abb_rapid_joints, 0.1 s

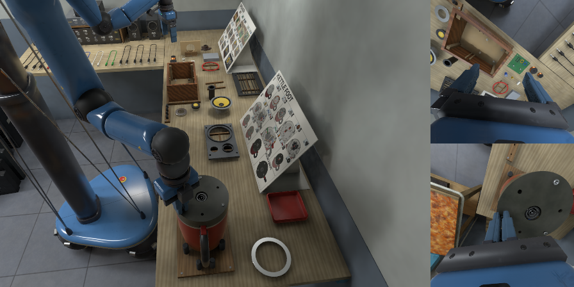R joints 63 19 88 0 -107 11, 290 -631 232, 0 0 -100, 96 28 0, 8. L joints 12 18 97 0 -114 -3, 520 309 270, 0 0 -100, -16 99 0, 94. Torso joints 827. Base. Camera 229 -1019 841, 27 66 -70, 93 -38 0
T_ROB_R: MoveAbsJ [63.2,18.6,88.2,-0.1,-106.8,10.5], vmax, fine, tool0;
T_ROB_R: g_MoveTo 8.0;
T_ROB_L: MoveAbsJ [12.0,17.7,96.6,0.0,-114.4,-2.8], vmax, fine, tool0;
T_ROB_L: g_MoveTo 94.0;
Set_torso [826.6];
Set_base [0.0,0.0,0.0];

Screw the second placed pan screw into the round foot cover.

T_ROB_R: MoveAbsJ [63.2,18.7,88.0,-0.1,-106.8,39.5], vmax, fine, tool0;
T_ROB_R: g_MoveTo 0.0;
T_ROB_L: MoveAbsJ [12.0,17.8,96.6,0.0,-114.4,-2.8], vmax, fine, tool0;
